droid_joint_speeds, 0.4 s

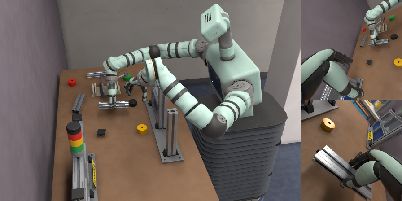R joints 74 49 -48 72 122 -82 -28, 626 -161 76, 1 -1 -100, 19 98 -1, 34, tips 11 20 107, 21 66 108, 2 68 109. L joints 93 74 -37 96 135 -99 35, 545 200 360, -4 -9 -100, -69 72 -4, 63, tips 5 -4 104, 18 -84 106, 3 -75 106. Torso joints 148. Base. Camera 696 1326 1142, -15 -80 -58, -98 18 0

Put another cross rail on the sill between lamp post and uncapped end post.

[0.37, 0.49, -0.12, 0.79, -0.38, 0.18, 1.58, 0.76, 0.000, 0.000, 0.000, 0.000, 0.000, 0.000, 0.000, 0.000, 0.000, 0.00, 0.00, 0.00, 0.00, 0.00, 0.00, 0.00, 0.22, 0.000, 0.000, 0.000, 0.000, 0.000, 0.000, 0.000, 0.000, 0.000, 0.000, 0.000, 0.000, 0.000]
